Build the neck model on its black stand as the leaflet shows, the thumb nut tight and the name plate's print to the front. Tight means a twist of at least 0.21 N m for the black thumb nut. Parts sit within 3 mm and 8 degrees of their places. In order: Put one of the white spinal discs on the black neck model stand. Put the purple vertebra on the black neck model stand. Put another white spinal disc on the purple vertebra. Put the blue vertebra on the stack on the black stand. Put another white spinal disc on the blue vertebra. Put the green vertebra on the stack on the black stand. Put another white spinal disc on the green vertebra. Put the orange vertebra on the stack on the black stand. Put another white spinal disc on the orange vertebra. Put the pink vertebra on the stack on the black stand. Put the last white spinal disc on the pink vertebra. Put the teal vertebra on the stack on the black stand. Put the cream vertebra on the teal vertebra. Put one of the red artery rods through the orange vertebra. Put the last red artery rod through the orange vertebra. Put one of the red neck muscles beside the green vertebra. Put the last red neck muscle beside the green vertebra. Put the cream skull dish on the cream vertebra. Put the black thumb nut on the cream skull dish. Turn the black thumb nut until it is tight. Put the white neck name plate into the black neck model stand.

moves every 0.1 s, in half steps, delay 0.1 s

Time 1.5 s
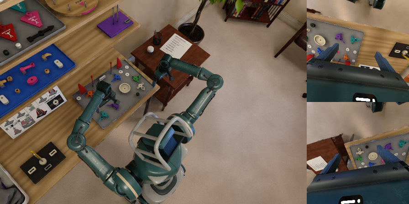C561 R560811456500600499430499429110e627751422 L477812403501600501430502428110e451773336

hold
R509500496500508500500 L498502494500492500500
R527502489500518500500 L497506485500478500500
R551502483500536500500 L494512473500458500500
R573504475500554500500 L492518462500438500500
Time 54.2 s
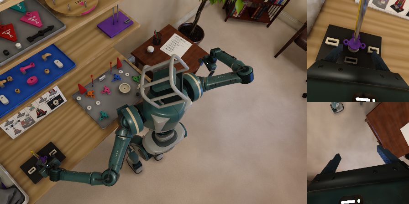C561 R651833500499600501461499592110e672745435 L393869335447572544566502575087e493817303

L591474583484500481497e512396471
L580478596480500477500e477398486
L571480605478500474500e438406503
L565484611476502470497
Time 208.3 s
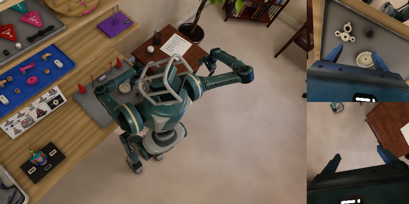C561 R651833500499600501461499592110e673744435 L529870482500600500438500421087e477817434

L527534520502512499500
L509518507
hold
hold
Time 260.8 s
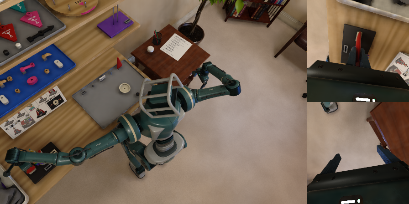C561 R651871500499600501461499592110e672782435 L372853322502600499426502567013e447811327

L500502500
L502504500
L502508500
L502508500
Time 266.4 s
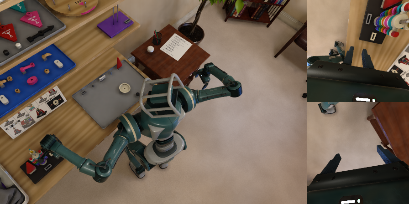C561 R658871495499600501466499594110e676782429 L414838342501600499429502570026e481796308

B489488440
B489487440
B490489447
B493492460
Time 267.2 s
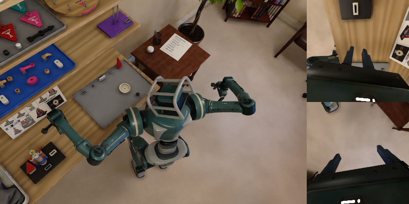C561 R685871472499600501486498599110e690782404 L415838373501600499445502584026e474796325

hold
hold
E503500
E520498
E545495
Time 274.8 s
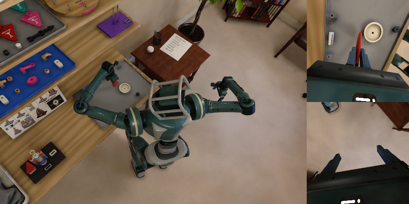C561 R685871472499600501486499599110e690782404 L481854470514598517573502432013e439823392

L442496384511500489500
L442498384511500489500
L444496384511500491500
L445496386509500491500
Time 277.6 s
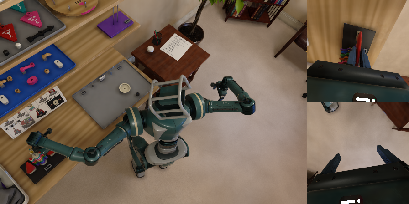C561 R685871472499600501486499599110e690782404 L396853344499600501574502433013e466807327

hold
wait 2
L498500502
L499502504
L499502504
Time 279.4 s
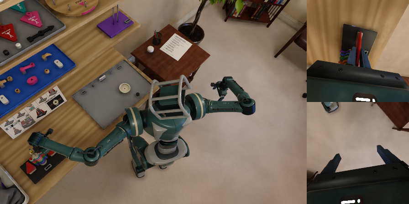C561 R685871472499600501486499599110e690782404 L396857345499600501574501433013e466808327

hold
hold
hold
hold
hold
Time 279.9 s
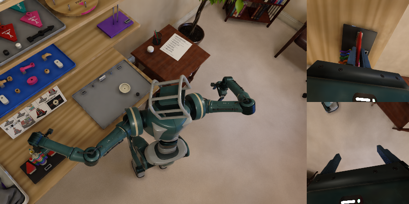C561 R685871472499600501486499599110e690782404 L396857345499600501574501433013e466808327

L498500502500500500514
L498500502500500500513
hold
hold
L504496503
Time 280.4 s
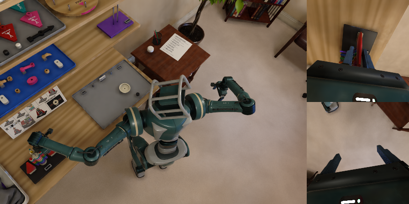C561 R685871472499600501486499599110e690782404 L395857345499600501574501433026e466808327

L514488514
L528480529
L544472545
L561466552
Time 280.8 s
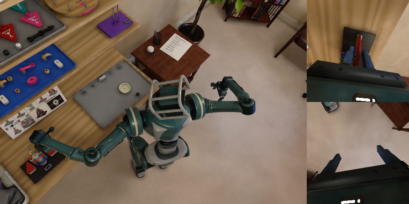C561 R685871472499600501486499599110e690782404 L399854350499600501574501433026e469806325

L573468553
L575474549e533496477
L559482537
L539490523
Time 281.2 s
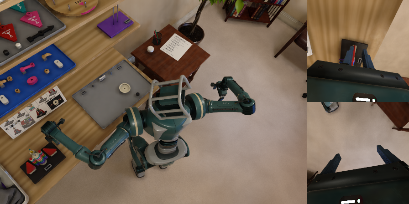C561 R685871472499600501486499599110e690782404 L414847360498600500574501433026e476804321

L518496512
hold
hold
hold
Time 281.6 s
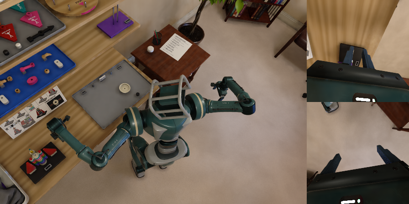C561 R685871472499600501486499599110e690782404 L418846363499600501574501433026e476804320

B500500502
B499502511
B498505525
B497507540
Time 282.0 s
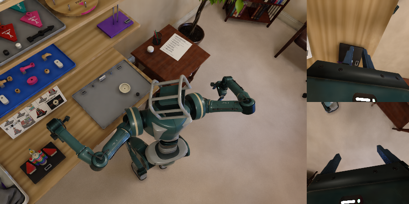C561 R683872474499600501484499599110e689782407 L418846359499600501576501435026e478804316

B496509552
B496511562
B495512570
B494512573
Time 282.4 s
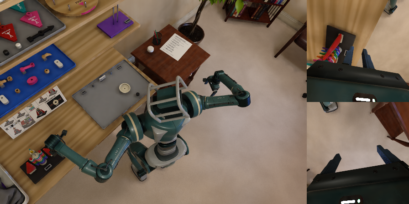C561 R665871487499600501468499595110e680782424 L422846331499600500585501448026e489804297

B494513574
B495512571
B495511565
B496509555
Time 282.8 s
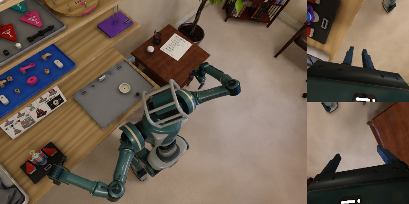C561 R641871499499600501451499587110e670782438 L432846299499600500594501465026e502804281

B497508544
B498505531
B499503516
hold
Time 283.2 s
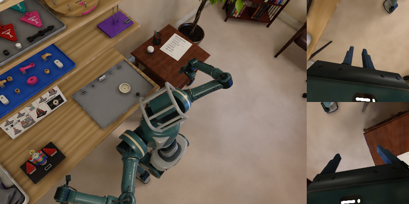C561 R622871505499600501439499579110e659782448 L444847277499600500598501479026e516804269

hold
hold
hold
hold
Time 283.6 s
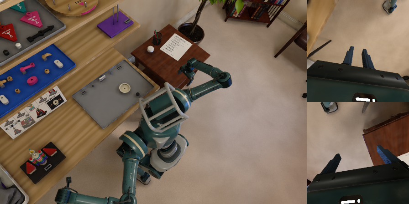C561 R622871505498600501439499579110e659782448 L444846277499600500598501479026e516804269

E490500
E466501
E432502
E403503
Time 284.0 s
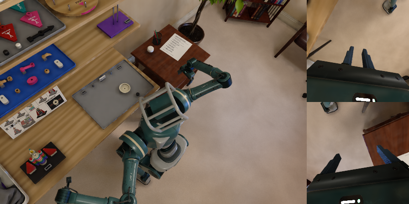C561 R622871505498600501439499579110e659782448 L444846277499600500598501479026e516804269

E387503
E391503
E414503
hold
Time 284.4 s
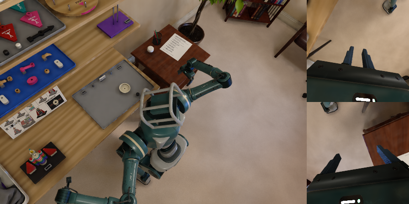C561 R622871505498600501439499579110e659782448 L444846277499600500598501479026e516804269

hold
hold
hold
hold
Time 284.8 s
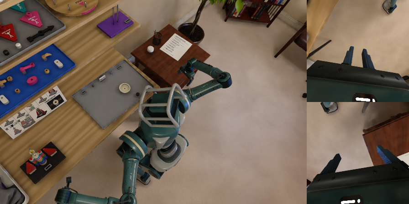C561 R622871505498600501439499579110e659782448 L444846277499600500598501479026e516804269

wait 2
L506502523502500499505
L511504551504502499506
L516508583506504498500
L521510608510506497504
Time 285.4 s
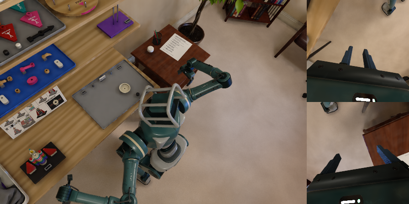C561 R622871505498600501439499579110e659782448 L446847284499600502598501478032e517804269

L525512624512506497500
L528512629512506497505e479508499
L528512629512506497500e469510500
L530512627512506497504e459508503
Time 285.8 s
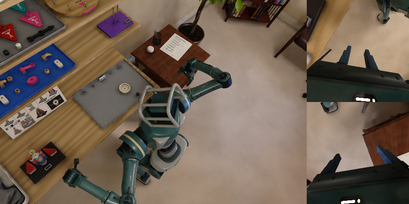C561 R622871505499600501439499579110e659782448 L451849310501600509597501474041e512805269

L528514627512506497500e447510504
L528514627512506497504e432512510
L527512632512506497500
L529510633512504497505
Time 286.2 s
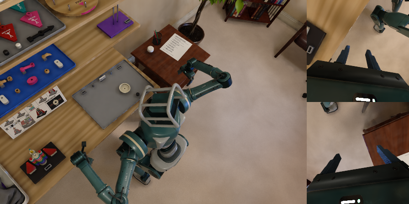C561 R622871505499600501439499579110e659782448 L457852337504599516595501470049e498807271

L529510631512504497500
L528512627512506497504
L528512627512506497500
L528512627510506497504
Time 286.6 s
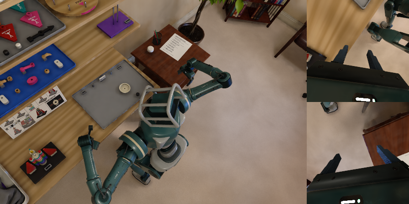C561 R622871505499600501439499579110e659782448 L463855364507597523594501466058e474814282

L530514627507506496500
L531514624505506497505e391570626
L533514624504506499500
L535514623502506501504
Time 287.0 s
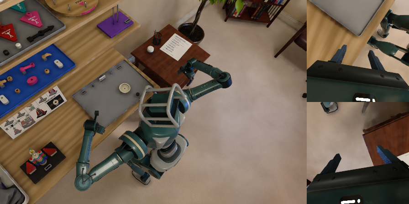C561 R621871505499600501439499579110e659782448 L469857387510596526593500463067e455826301

L539516624501506502500
L541514622499506502505
L543514621496506501500
L544514619495506503505
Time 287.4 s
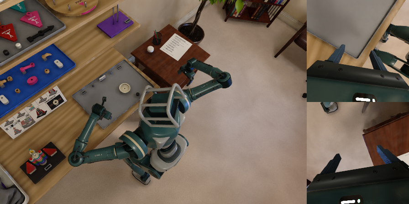C561 R621871505499600501439499579110e659782448 L477860413510596526591501459076e443835334

L545516616493506504500
L547516614491506506505
L548514611489506507500
L550514611488508507504
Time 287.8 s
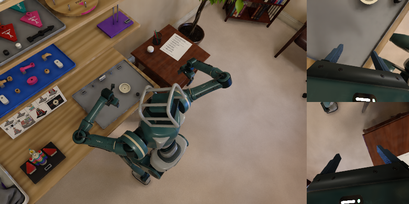C561 R621871505499600501439499579110e659782448 L489864441508598518589501454086e448836374

L550514611486508508500
L550516611486506508505
L548522609486506510500
L543528600488506509500
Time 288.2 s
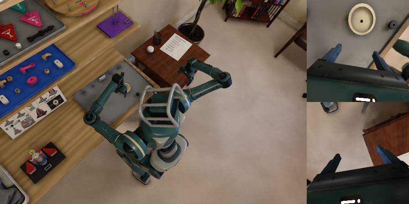C561 R622871505499600501439499579110e659782448 L500867465503600506587501450095e465830400

L530534573491504506500
L515536541497502503500
L505524517
L500510506502502499504
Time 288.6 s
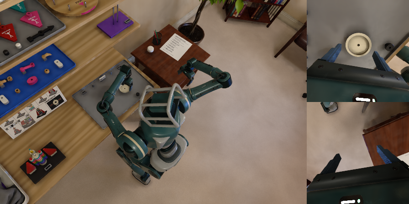C561 R622871505499600501439499579110e659782448 L506873477499600500585501448095e476829409

hold
L498500501500500500497
hold
hold
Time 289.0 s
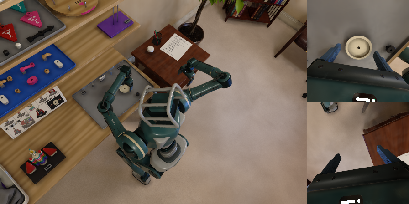C561 R622871505499600501439499579110e659782448 L506875478499600501585501447096e476830409

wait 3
L501512498
L505526497
L503532497
L502526499
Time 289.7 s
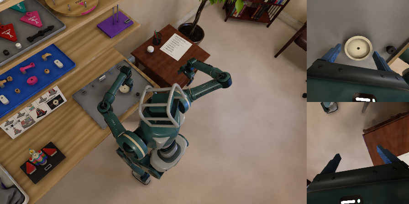C561 R622871505498600501439499579110e659782448 L506877478499600501585501447096e476831409

L500516500
L500506500
hold
hold
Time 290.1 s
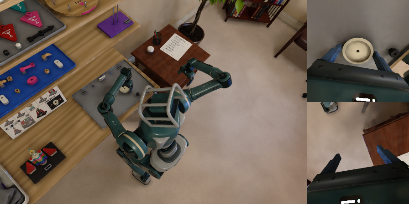C561 R622871505498600501439499579110e659782448 L506881478499600501585501447096e476833409

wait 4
L502500501
hold
hold
hold
L500500500500500500460
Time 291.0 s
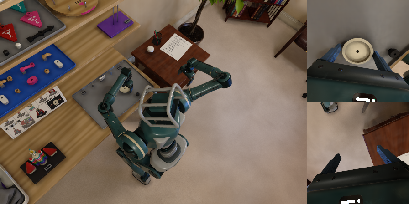C561 R622871505498600501439499579110e659782448 L507881478499600501585501447096e476833409

L500500500500500500460
L500500500500500500460
L500500500500500500460
L500500500500500500490
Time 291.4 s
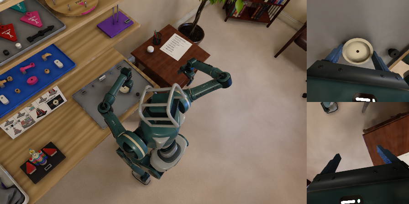C561 R622871505498600501439499579110e659782448 L507881478499600501585501447084e476833409

L500500500500500500490
L499486498500500500490
L499464496
L489444480504494499500
L469432454507486496500
